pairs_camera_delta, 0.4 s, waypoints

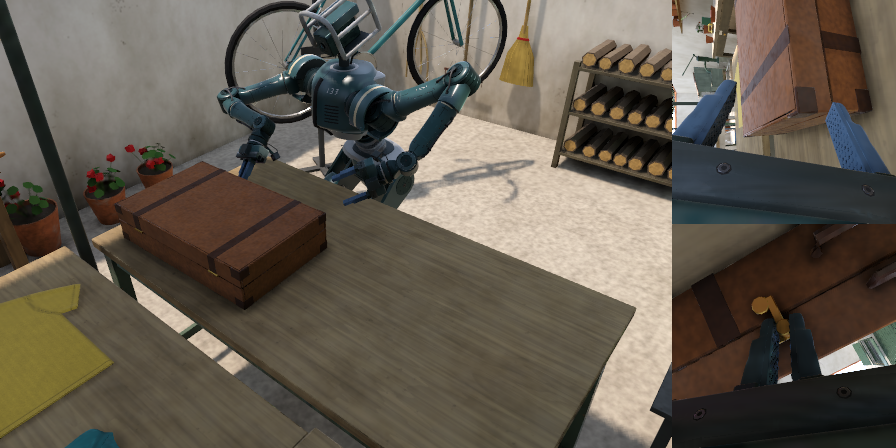R -320 -153 1863, -33 91 -24, 74 9 -67, 11. L 17 -101 1628, -92 36 15, 38 75 53, 80. Base. Camera 1013, -2 -83 -56

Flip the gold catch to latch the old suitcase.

R: position x=+5 y=-21 z=+7 rotation rx=+0.7 ry=+0.5 rz=+0.6 grip=+26 | L: position x=-1 y=+0 z=+1 rotation rx=+0.0 ry=-0.1 rz=+0.0 | base forward=+0 left=+0 turn_left=+0.0
